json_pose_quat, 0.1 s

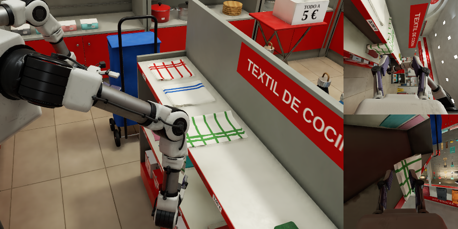R 418 -445 781, 96 22 -17, -17 95 26, 42. L 584 -75 1010, 9 -99 -5, -13 -6 99, 60. Camera -372 -755 1686, 74 33 -59, 43 -90 3
{"right": {"position": [0.418, -0.445, 0.781], "rotation": [0.623, 0.016, 0.766, 0.158], "gripper": 0.042}, "left": {"position": [0.584, -0.075, 1.010], "rotation": [0.684, 0.725, -0.018, 0.077], "gripper": 0.060}}

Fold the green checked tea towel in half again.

{"right": {"position": [0.421, -0.446, 0.782], "rotation": [0.618, 0.004, 0.769, 0.164]}}
